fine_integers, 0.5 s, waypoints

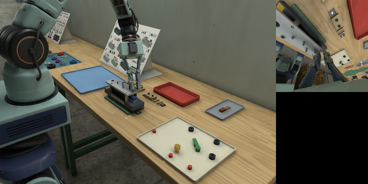R 437 22 107, -19 -46 -87, 93 -37 0, 12. Base. Camera -107 -693 522, 55 71 -45, 79 -61 1
43656,2172,10688,23056,15568,-6180,1244,0,0,0

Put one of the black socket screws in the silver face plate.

43595,2097,10991,23057,15565,-6183,1683,-11,-8,1
